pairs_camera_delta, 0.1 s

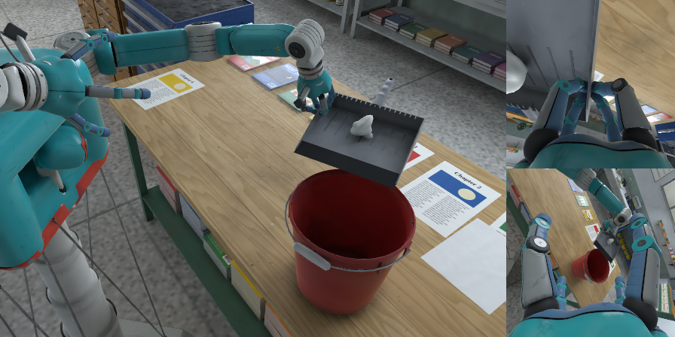R -225 -127 660, 44 -18 88, 89 24 -39, 126, tips 0 -73 123, 72 0 123, 0 72 123, -72 0 123. L 171 -148 1102, 27 62 73, -91 42 -1, 3, tips 0 8 119, 7 0 119, 0 -8 119, -8 0 119. Camera 964, 0 -75 -66

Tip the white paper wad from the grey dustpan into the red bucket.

R: position x=-1 y=+0 z=+0 rotation rx=+0.0 ry=+0.0 rz=-0.1 | L: position x=+13 y=+5 z=-22 rotation rx=+4.1 ry=+1.9 rz=-3.0 grip=-3 thumb thumb_x=+0 thumb_y=-17 thumb_z=-12 index index_x=-30 index_y=-3 index_z=-29 middle middle_x=-1 middle_y=+32 middle_z=-33 ring ring_x=+32 ring_y=-3 ring_z=-33
